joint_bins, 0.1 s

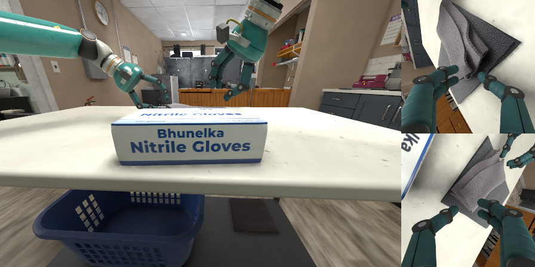R joints 99 55 -55 109 -109 74 -144, 572 -34 952, 43 36 -82, 63 53 57, 34, tips 0 -26 145, 12 25 147, -12 25 147. L joints 85 65 -52 77 -64 57 131, 657 171 907, 27 -69 -67, -25 62 -74, 35, tips 0 27 145, 12 -25 146, -12 -25 147. Torso joints 397. Head 3 20. Camera 190 5 963, 94 5 -34, 5 -100 0

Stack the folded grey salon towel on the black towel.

128 128 128 128 128 128 128 70 128 128 128 128 128 128 128 128 128 128 128 128 130 127 127 130 70 128 128 128 128 128 128 128 128 128 128 128 128
